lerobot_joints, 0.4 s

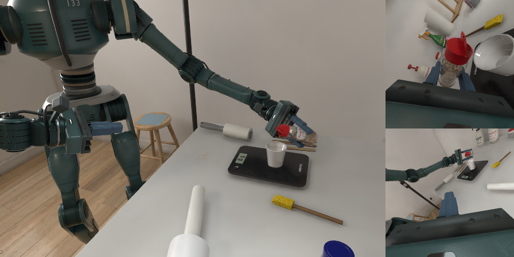R joints 55 13 -62 62 -55 63 -64, 492 102 215, -23 94 -26, 94 14 -32, 0. L joints 17 41 5 48 124 -25 15, 582 602 103, 97 8 -24, -21 -31 -93, 40. Torso joints 431. Camera 1112 93 478, -86 28 -43, 35 93 -8
{"right_j1.pos": 55.1, "right_j2.pos": 12.7, "right_j3.pos": -62.4, "right_j4.pos": 62.3, "right_j5.pos": -54.8, "right_j6.pos": 63.2, "right_j7.pos": -64.1, "right_grip.pos": 0, "left_j1.pos": 16.8, "left_j2.pos": 40.6, "left_j3.pos": 5.0, "left_j4.pos": 47.9, "left_j5.pos": 123.6, "left_j6.pos": -24.8, "left_j7.pos": 15.3, "left_grip.pos": 36, "t1.pos": 430.9}

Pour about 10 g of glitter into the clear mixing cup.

{"right_j1.pos": 55.0, "right_j2.pos": 12.7, "right_j3.pos": -62.3, "right_j4.pos": 62.3, "right_j5.pos": -54.8, "right_j6.pos": 63.2, "right_j7.pos": -64.2, "right_grip.pos": 0, "left_j1.pos": 15.4, "left_j2.pos": 35.8, "left_j3.pos": 12.5, "left_j4.pos": 50.6, "left_j5.pos": 122.4, "left_j6.pos": -23.7, "left_j7.pos": 0.3, "left_grip.pos": 0, "t1.pos": 431.0}
